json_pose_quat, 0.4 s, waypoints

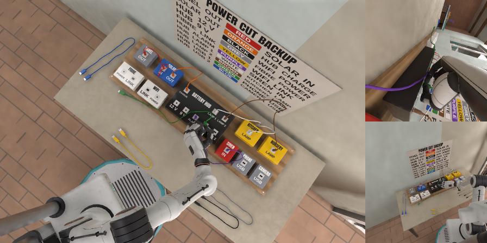R 706 136 88, 83 39 -39, -42 91 -1, 0, tips 23 53 154, 27 81 157, 9 64 89, -14 61 80, -31 59 72. Base. Camera 529 49 1277, 7 13 -99, 86 -51 0
{"arm": {"position": [0.706, 0.136, 0.088], "rotation": [0.539, -0.184, 0.814, 0.115], "gripper": 0.000, "thumb": [0.023, 0.053, 0.154], "index": [0.027, 0.081, 0.157], "middle": [0.009, 0.064, 0.089], "ring": [-0.014, 0.061, 0.080], "little": [-0.031, 0.059, 0.072]}, "base": [0.000, 0.000, 0.000]}

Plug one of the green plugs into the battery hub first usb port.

{"arm": {"position": [0.706, 0.136, 0.083], "rotation": [0.538, -0.185, 0.814, 0.113], "thumb": [0.027, 0.068, 0.146], "index": [0.029, 0.064, 0.147], "ring": [-0.014, 0.062, 0.079], "little": [-0.030, 0.059, 0.072]}}
